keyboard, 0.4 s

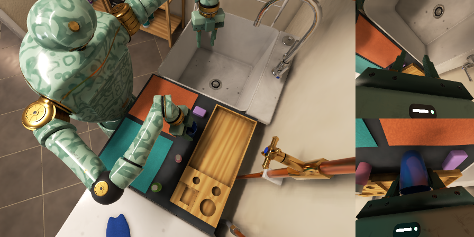R 38 697 207, 48 87 -13, 24 1 97, 63. L 98 556 536, 3 98 -18, 99 0 14, 45. Base. Camera 745, -3 94 35, 100 3 0

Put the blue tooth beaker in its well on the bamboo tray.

R> d9 r39 s42 e2 x6
